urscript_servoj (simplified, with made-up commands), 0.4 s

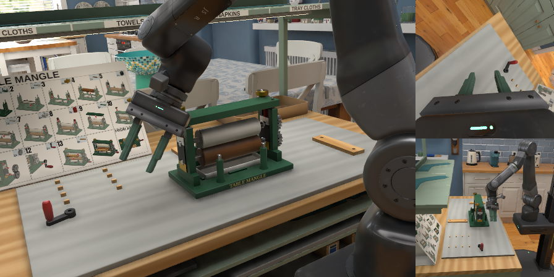R joints -29 26 95 41 51 40, 430 278 918, -3 56 -83, 58 68 44, 44. Torso joints 376. Base. Camera -240 480 1184, 84 -44 -32, -49 -87 -7
servoj([-0.5050, 0.4464, 1.6581, 0.7105, 0.8883, 0.6948])
rq_move(152)
set_torso([0.376])
set_base([0.000, 0.000, 0.0000])

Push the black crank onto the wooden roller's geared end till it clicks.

servoj([-0.5941, 0.5789, 1.4849, 0.6385, 0.9111, 1.1458])
rq_move(145)
set_base([0.000, 0.000, -0.0003])
